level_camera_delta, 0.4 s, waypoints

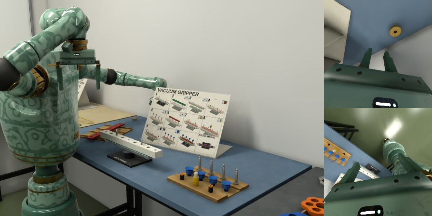R -275 198 1176, 1 100 0, -100 1 -9, 110. L 67 516 1955, 42 90 -9, 24 -2 97, 34. Base. Camera 586, 0 23 97, 100 1 0

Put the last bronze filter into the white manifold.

R500500500500500500500 L559528470497468486500 B500500500
